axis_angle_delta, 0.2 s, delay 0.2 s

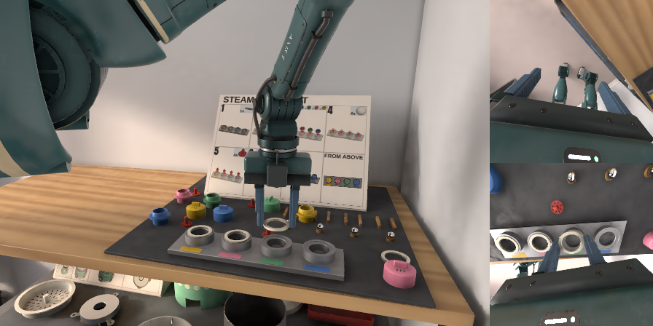R 247 -509 892, 1 0 -100, -39 -92 0, 46. L 398 124 1057, 0 0 -100, 0 -100 0, 110. Base. Camera -245 -308 1141, 93 -27 -26, -28 -96 -1

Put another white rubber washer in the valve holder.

right position: -1.3 0.3 0.0; rotation: 0.63 0.78 -0.02 0.4; gripper: 3.6
left position: 0.0 0.0 0.0
